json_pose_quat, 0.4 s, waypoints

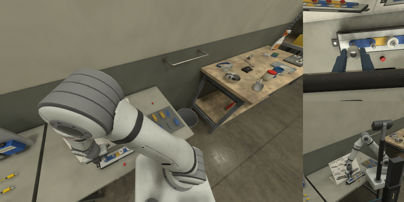R 164 420 948, 0 0 -100, 37 -93 0, 27. Base. Camera 0 144 1635, 64 -5 -77, -8 -100 0
{"arm": {"position": [0.164, 0.420, 0.948], "rotation": [0.001, 0.982, 0.190, -0.001], "gripper": 0.027}, "base": [0.000, 0.000, 0.000]}

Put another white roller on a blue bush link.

{"arm": {"position": [0.164, 0.420, 0.940], "rotation": [-0.001, 0.982, 0.190, 0.000], "gripper": 0.020}, "base": [0.000, 0.000, -0.001]}
